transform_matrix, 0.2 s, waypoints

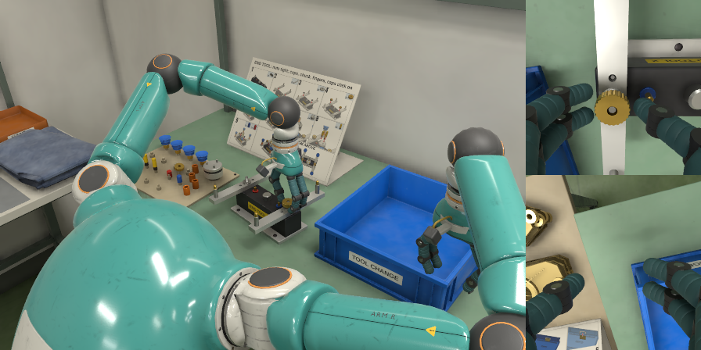R 368 -380 183, 0 0 -100, 15 99 0, 51, tips 0 -34 145, 12 34 147, -12 34 147. L 453 63 90, 0 -3 -100, 18 98 -3, 34, tips 0 26 145, 12 -26 147, -12 -25 146. Camera -286 -602 774, 60 61 -52, 69 -72 -4
right matrix: -0.989 0.147 0.002 0.368 0.147 0.989 -0.004 -0.380 -0.002 -0.004 -1.000 0.183; gripper: 0.051; thumb: 0.000 -0.034 0.145; index: 0.012 0.034 0.147; middle: -0.012 0.034 0.147
left matrix: -0.984 0.176 0.000 0.453 0.176 0.984 -0.027 0.063 -0.005 -0.026 -1.000 0.090; gripper: 0.034; thumb: 0.000 0.026 0.145; index: 0.012 -0.026 0.147; middle: -0.012 -0.025 0.146

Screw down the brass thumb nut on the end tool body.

right matrix: -0.989 0.147 0.001 0.368 0.147 0.989 -0.004 -0.380 -0.002 -0.004 -1.000 0.183; middle: -0.012 0.034 0.146
left matrix: -0.985 0.172 0.003 0.453 0.172 0.985 -0.025 0.063 -0.007 -0.024 -1.000 0.090; thumb: 0.000 0.027 0.145; index: 0.012 -0.026 0.146
